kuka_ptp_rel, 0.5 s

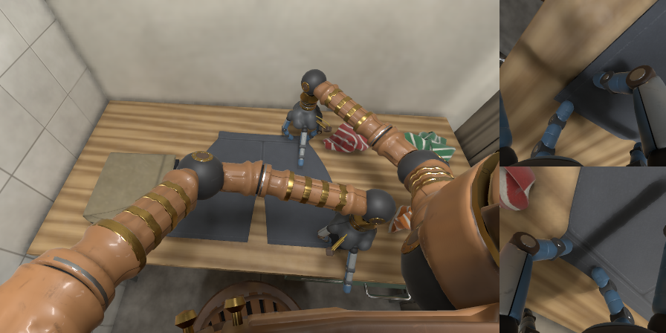R joints 59 52 -82 85 51 -93 -48, 700 -401 848, 0 0 -100, 34 94 0, 47, tips 0 -34 179, 144 0 160, 0 33 179, -143 0 160. L joints -29 61 -94 85 61 -84 7, 253 -369 845, 0 0 -100, 33 94 0, 48, tips 0 34 179, 146 0 157, 0 -34 179, -144 0 159. Torso joints 432. Base. Head -15 57. Camera 104 -23 1663, 52 -14 -84, -26 -97 0

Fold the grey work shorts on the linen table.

R: PTP_REL {A1 -0.09, A2 -0.23, A3 -0.09, A4 -0.33, A5 -0.23, A6 0.31, A7 -0.12}
R: GRIP(47.9)
L: PTP_REL {A1 -0.02, A2 -0.18, A3 -0.04, A4 -0.36, A5 0.04, A6 0.12, A7 -0.29}
